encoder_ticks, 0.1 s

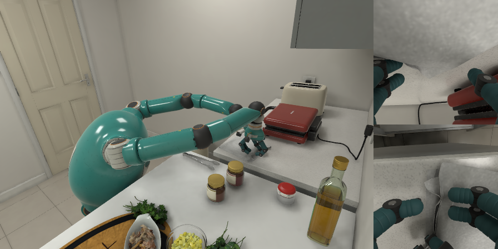R joints 125 40 -82 44 -79 95 76, 673 -145 30, 0 1 -100, -70 71 1, 26, tips 0 -22 129, 12 21 131, -12 21 130. L joints 129 23 -93 45 -95 56 122, 766 -53 29, 60 -13 -79, 36 92 12, 78, tips 0 48 146, 12 -47 146, -12 -47 147. Torso joints 373. Camera 304 -970 614, 6 90 -43, 99 -10 -7
3467,2506,1116,2547,1152,3132,2918,26,0,-22,129,12,21,131,-12,21,130,3512,2313,988,2562,966,2685,3441,78,0,48,146,12,-47,146,-12,-47,147,373

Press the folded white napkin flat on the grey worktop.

3462,2526,1117,2583,1153,3128,2933,31,0,-25,129,12,24,131,-12,24,130,3512,2311,987,2560,965,2686,3440,77,0,48,146,12,-45,147,-12,-47,147,373
